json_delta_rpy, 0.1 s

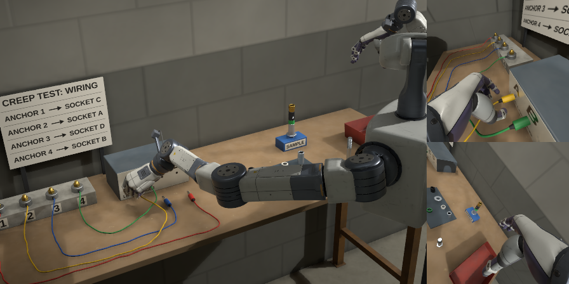R 369 -458 359, 0 0 -100, 100 0 0, 96, tips 15 -12 123, 21 106 124, 4 106 125, -13 107 122, -28 104 102. L 824 298 55, 45 -20 -87, -41 -91 0, 23, tips 15 -21 124, 15 -73 125, 6 -43 74, -10 -41 66, -21 -39 60. Base. Camera -396 1374 1022, 57 -69 -45, -79 -62 -4

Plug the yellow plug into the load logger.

{"left": {"grip": 0.23}}
